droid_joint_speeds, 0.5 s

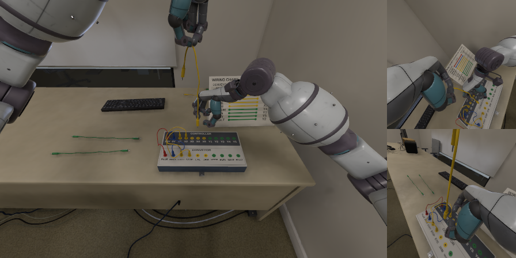R joints 80 42 -45 119 71 -76 35, 643 -33 251, -22 29 -93, 83 56 -2, 12, tips 25 35 133, 26 82 135, 9 55 93. L joints 115 32 -49 113 76 -99 39, 644 7 518, 0 -1 -100, -82 58 0, 0, tips 24 -48 134, 28 -65 135, 9 -56 79. Torso joints 415. Base. Head 0 45. Camera 225 0 629, 71 0 -71, 0 -100 0

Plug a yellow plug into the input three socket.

[0.02, -0.05, -0.03, 0.02, -0.03, -0.04, 0.07, 0.90, 0.000, 0.000, 0.000, 0.000, 0.000, 0.000, 0.000, 0.000, 0.000, 0.00, 0.00, 0.00, 0.00, 0.00, 0.00, 0.00, 1.00, 0.000, 0.000, 0.000, 0.000, 0.000, 0.000, 0.000, 0.000, 0.000, 0.000, 0.000, 0.000, 0.000, 0.00, 0.00]
